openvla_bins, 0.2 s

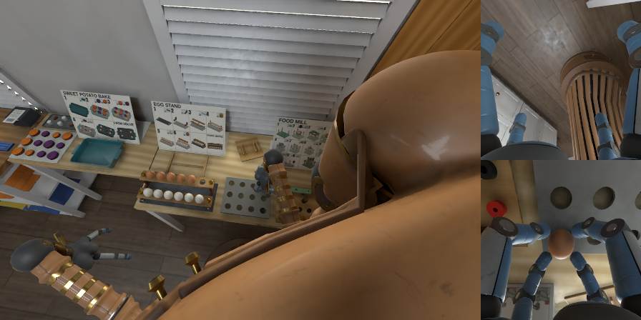R 135 137 1012, 0 51 86, -61 -68 40, 51, tips 0 -35 178, 35 0 179, 0 36 179, -35 0 179. L -571 404 759, 0 50 86, -7 -86 50, 195, tips 0 110 179, 110 0 179, 0 -110 179, -110 0 179. Base. Camera 991, 0 -50 -86

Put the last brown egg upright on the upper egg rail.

128 129 129 128 128 128 67 128 128 128 128 128 128 128 128 128 128 128 128 128 128 128 128 128 128 255 128 128 128 128 128 128 128 128 128 128 128 128 128 128 128
